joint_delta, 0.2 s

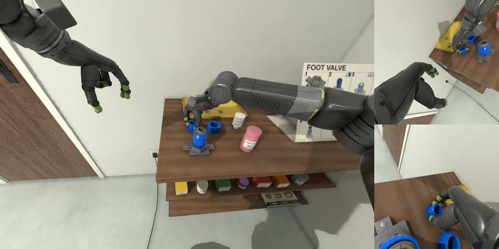R joints 126 34 -104 89 90 -55 28, 640 -99 866, 0 0 -100, 86 50 0, 27, tips 15 25 124, 24 66 125, 6 67 125, -10 43 56, -22 42 51. L joints 116 37 -54 95 83 -98 27, 551 140 1033, 0 0 -100, -87 50 0, 70, tips 15 -5 125, 24 -89 126, 6 -90 125, -10 -40 66, -21 -39 59. Torso joints 116. Base. Head -8 22. Camera 230 -12 1193, 78 -12 -62, -13 -99 4

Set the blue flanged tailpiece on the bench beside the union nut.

R498502499502498502501485t501516496i499491498m500493497r500500500l501500500 L500500500500500500500501t500500500i500500500m500500500r500500500l500501500
